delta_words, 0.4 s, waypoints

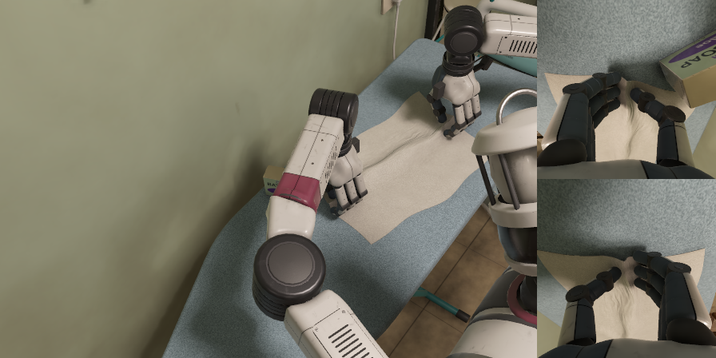R 292 899 895, 1 100 -1, 59 -1 -80, 17, tips 0 -17 143, 23 18 146, 0 19 146, -23 18 146. L 36 899 707, 1 100 -1, -59 1 81, 13, tips 0 14 143, 23 -16 145, 0 -17 145, -23 -16 145. Camera 1796, -9 76 65, 99 11 0

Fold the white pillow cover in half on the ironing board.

R right 3 down 2 near 4 tipaway 0 close 7t500504500i500497500m500497499r500498499 L right 2 down 1 near 3 close 7t500496500i500503500m500504500r500502500
